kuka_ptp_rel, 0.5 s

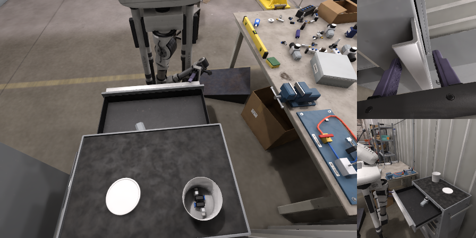R joints -62 -19 -35 140 59 115 142, 371 131 64, 85 -53 0, 0 0 100, 50. Torso joints 616. Camera 1127 2 819, -55 4 -83, 9 100 -2

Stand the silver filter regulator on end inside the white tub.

PTP_REL {A1 28.39, A2 7.55, A3 -28.16, A4 -8.78, A5 -0.63, A6 0.16, A7 -1.90}
